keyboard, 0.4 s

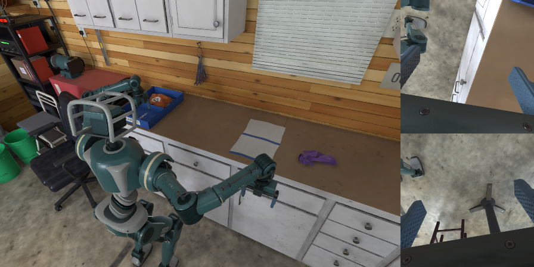R 200 781 526, 0 100 1, 88 1 -47, 110. L -404 748 1174, 2 100 -1, 46 0 89, 110. Base. Camera 984, -3 63 78, 100 5 0

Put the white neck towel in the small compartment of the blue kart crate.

B -3 -1 -2.2
